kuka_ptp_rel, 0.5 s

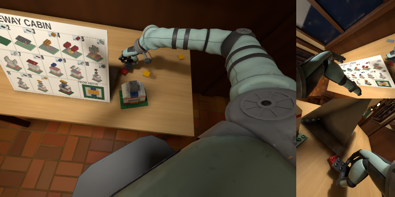R joints 59 63 -63 94 91 -43 1, 553 -212 739, 0 0 -100, 65 76 0, 16, tips 14 18 91, 14 58 92, 5 37 56. L joints 151 49 -94 100 132 -95 109, 467 3 1178, 0 0 -100, -100 0 0, 81, tips 13 10 103, 18 -89 104, 3 -90 105. Torso joints 176. Base. Head -30 55. Camera 161 -37 1269, 31 -29 -91, -49 -87 11

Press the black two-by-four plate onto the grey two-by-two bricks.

R: PTP_REL {A1 -0.09, A2 -3.76, A3 -1.28, A4 0.77, A5 -6.34, A6 0.16, A7 5.13}
R: GRIP(14.0)
L: PTP_REL {A1 0.05, A2 -0.02, A3 0.00, A4 0.03, A5 0.03, A6 -0.02, A7 0.05}
